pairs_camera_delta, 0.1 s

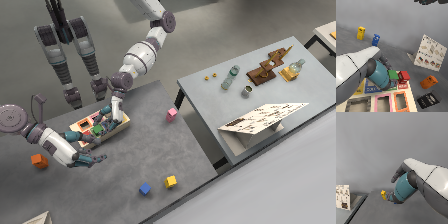R -227 123 687, 64 13 75, 46 73 -51, 24, tips 22 27 153, 22 88 155, 8 55 93. L -326 77 997, -75 65 14, -60 -75 29, 17, tips 22 -32 153, 23 -83 154, 9 -56 79. Base. Camera 1049, 15 -46 -88

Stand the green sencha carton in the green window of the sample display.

R: position x=+0 y=+0 z=+0 grip=-1 thumb thumb_x=+0 thumb_y=+0 thumb_z=+0 index index_x=+1 index_y=-1 index_z=+0 middle middle_x=+0 middle_y=+0 middle_z=+0 | L: position x=-1 y=+1 z=+1 rotation rx=+0.2 ry=+0.1 rz=+0.0 grip=-2 thumb thumb_x=-1 thumb_y=+0 thumb_z=+0 index index_x=+0 index_y=+0 index_z=+1 middle middle_x=+0 middle_y=+1 middle_z=+1 | base forward=+0 left=+0 turn_left=+0.0
